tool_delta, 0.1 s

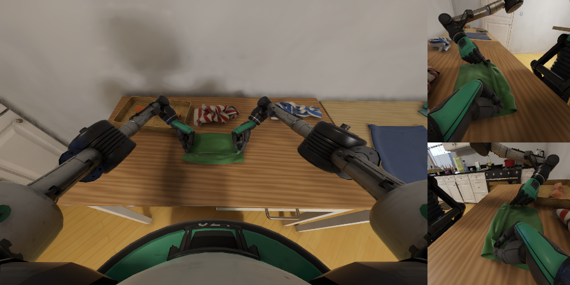R 118 537 340, -1 74 -67, -100 -1 1, 0, tips 15 45 124, 17 58 125, 7 45 62, -10 43 56, -22 42 51. L -124 535 342, 0 74 -67, -100 1 1, 0, tips 6 -47 123, 17 -52 125, 6 -47 64, -10 -44 56, -22 -42 51. Base. Head 0 52. Camera 1381, 0 81 58, 100 0 0

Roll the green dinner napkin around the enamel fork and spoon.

R498499500501500500500t502516493i502484494m500500500r500500500l500500500 L497501500499500500500t511483494i502515493m501501499r500500500l500500500 B500500500 E500500
